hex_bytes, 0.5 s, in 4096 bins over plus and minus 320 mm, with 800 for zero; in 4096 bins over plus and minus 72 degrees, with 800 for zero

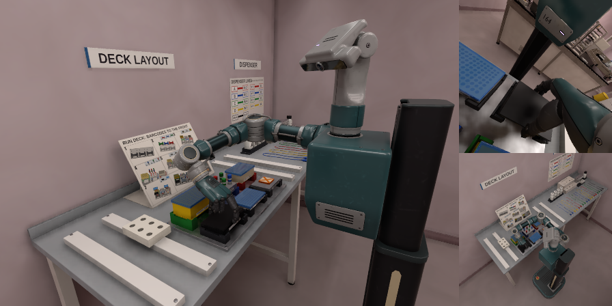R -37 428 682, 7 100 -1, 84 -7 -54, 81, tips 14 -2 126, 24 94 126, 7 94 126, -10 43 56, -22 42 51. Base. Camera 489, -1 30 95, 100 4 0

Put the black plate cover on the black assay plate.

80A81E8117FB7C27FB4F4800800800800800800800800800800800800800800800800800800
